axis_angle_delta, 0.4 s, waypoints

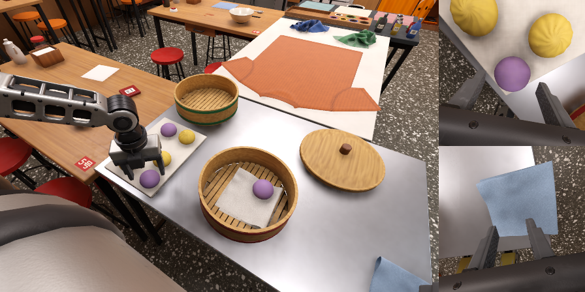R 343 -261 876, 2 17 -99, -6 -98 -17, 40. L 285 390 838, -1 0 -100, 69 -73 -1, 73. Base. Head 32 48. Camera 107 42 1322, 57 35 -74, 53 -85 0

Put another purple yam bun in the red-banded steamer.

right position: 0.0 0.0 0.0; rotation: -0.97 0.24 -0.02 0.1
left position: 0.0 0.0 -3.0; rotation: 0.02 -0.65 0.76 0.1
base: 0.0 0.0 0.0
head: -0.1 0.0
